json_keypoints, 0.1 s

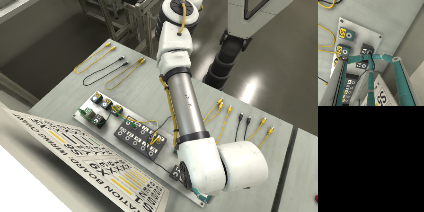R 724 48 96, 15 -4 -99, 96 -25 16, 2, tips 0 -7 199, 7 6 200, -5 3 199. Base. Camera 772 -46 688, -40 -22 -89, -45 89 -2
{"arm": {"points": [705.8, 53.5, 214.1, 713.5, 50.9, 93.9, 734.3, 45.5, 97.3], "thumb": [0.0, -7.2, 198.5], "index": [6.7, 6.2, 199.6], "middle": [-5.0, 2.6, 198.6]}, "base": [0.0, 0.0, 0.000]}

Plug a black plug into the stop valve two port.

{"arm": {"points": [705.5, 53.6, 217.2, 711.5, 51.8, 96.7, 736.4, 45.2, 100.8], "thumb": [0.0, -10.2, 197.5], "index": [11.2, 9.2, 199.1], "middle": [-9.0, 4.6, 197.6]}, "base": [0.1, 0.0, 0.000]}
